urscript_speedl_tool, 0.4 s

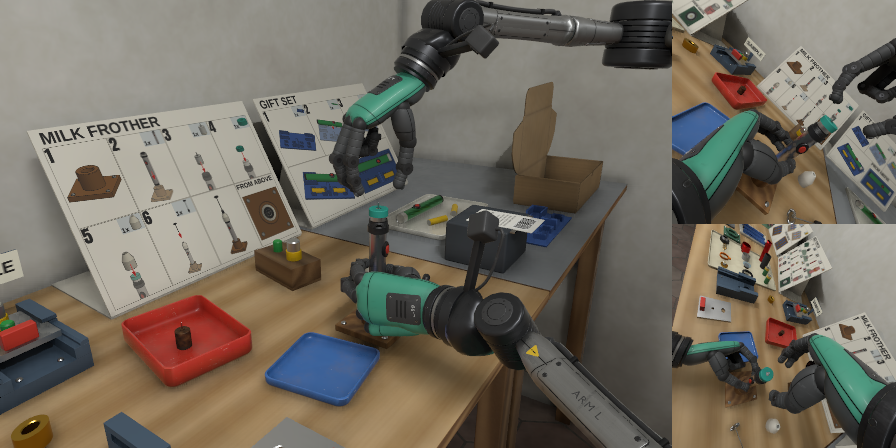R 50 176 646, -1 100 0, -95 -1 -32, 44, tips 15 17 124, 24 76 126, 7 76 125, -10 41 66, -21 39 59. L 47 293 626, -6 17 98, 100 0 6, 17, tips 14 -29 124, 24 -61 126, 6 -61 125, -10 -43 56, -22 -41 51. Base. Camera 383, -1 34 94, 100 2 0

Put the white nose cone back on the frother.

speedl(in_tool([-0.087, -0.038, -0.001, 0.00, 0.00, 0.00]), a=5) # right
rq_move(139) # right
set_thumb([0.000, 0.000, 0.000]) # right
set_index([0.000, 0.000, 0.000]) # right
set_middle([0.000, 0.000, 0.000]) # right
set_ring([0.000, 0.000, 0.000]) # right
set_little([0.000, 0.000, 0.000]) # right
speedl(in_tool([0.000, 0.000, 0.000, 0.00, 0.00, 0.00]), a=5) # left
rq_move(251) # left
set_thumb([0.000, 0.000, 0.000]) # left
set_index([0.000, 0.000, 0.000]) # left
set_middle([0.000, 0.000, 0.000]) # left
set_ring([0.000, 0.000, 0.000]) # left
set_little([0.000, 0.000, 0.000]) # left
set_base([0.000, 0.000, 0.000])
